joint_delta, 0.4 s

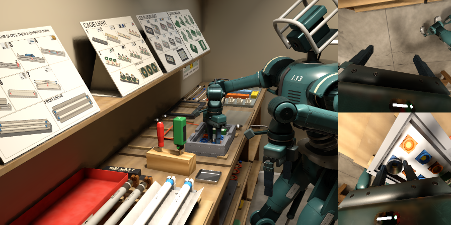R joints 69 37 -73 115 -104 100 54, 396 -121 72, 1 0 -100, 35 -94 0, 45. L joints 71 80 -55 89 -94 107 -42, 406 517 183, -1 0 -100, -75 -66 0, 110. Torso joints 404. Base. Camera 854 1396 675, -16 -94 -29, -98 18 -2

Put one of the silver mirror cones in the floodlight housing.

R489501492498487489497490 B500500500
